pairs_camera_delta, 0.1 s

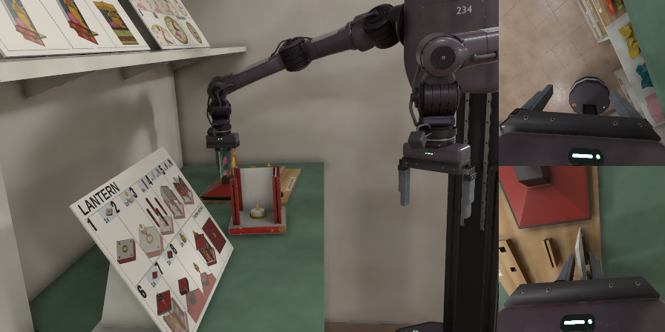R -88 2 1700, 7 97 25, -97 0 26, 26. L 356 75 906, 7 97 25, -68 -13 72, 110. Base. Camera 479, -7 -97 -25

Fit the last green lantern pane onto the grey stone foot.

R: position x=+0 y=+0 z=+0 rotation rx=+0.0 ry=+0.0 rz=+0.1 grip=-26 | L: rotation rx=+0.0 ry=+0.0 rz=+0.1 | base forward=+0 left=+0 turn_left=+0.0
